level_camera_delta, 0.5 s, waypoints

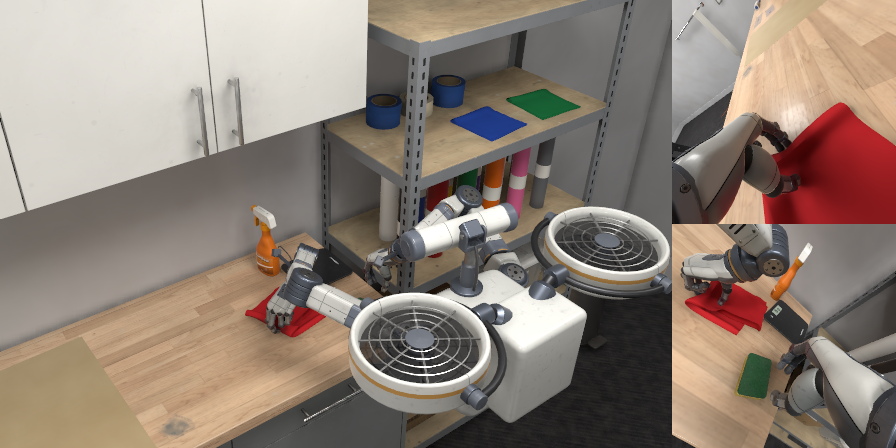R 117 1286 1635, -1 100 1, -65 -1 76, 32, tips 15 23 124, 24 71 125, 6 71 126, -10 40 66, -22 39 59. L -165 1401 1594, 0 100 1, 64 -1 77, 40, tips 15 -12 124, 23 -66 125, 7 -66 125, -10 -41 66, -22 -39 59. Camera 2326, 0 55 83, 100 0 0

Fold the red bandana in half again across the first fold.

R500500500t500500500r500500500l501500500 L500502500499500500491t501500500i500510500m500509500r500500500l500500499
